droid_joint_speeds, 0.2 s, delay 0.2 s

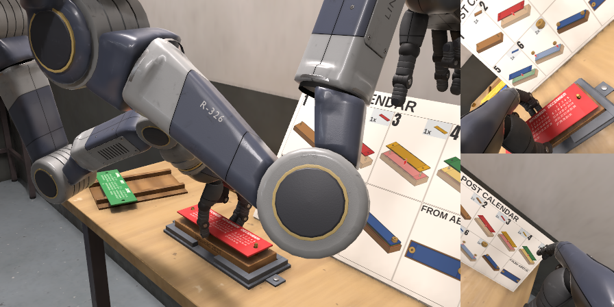R joints 70 67 -27 103 63 -115 2, 411 -427 323, 0 0 -100, 100 0 0, 96, tips 15 -12 123, 24 105 124, 6 106 125, -10 40 66, -22 39 60. L joints -55 24 -17 92 -28 -104 59, 326 -128 47, -3 7 -100, -100 2 3, 53, tips 15 -9 125, 24 -77 125, 6 -77 125, -10 -41 61, -21 -40 56. Torso joints 654. Base. Camera -132 -714 441, 60 73 -33, 77 -63 -1

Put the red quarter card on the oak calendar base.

[0.00, 0.00, 0.00, 0.00, 0.00, 0.00, 0.00, 0.00, 0.000, 0.000, 0.000, 0.000, 0.000, 0.000, 0.000, 0.000, 0.000, 0.000, 0.000, 0.000, 0.000, 0.000, 0.000, 0.00, 0.00, 0.00, 0.00, 0.00, 0.00, 0.00, 0.60, 0.000, 0.000, 0.000, 0.000, 0.000, 0.000, 0.000, 0.000, 0.000, 0.000, 0.000, 0.000, 0.000, 0.000, 0.000, 0.000, 0.000, 0.000, 0.00]
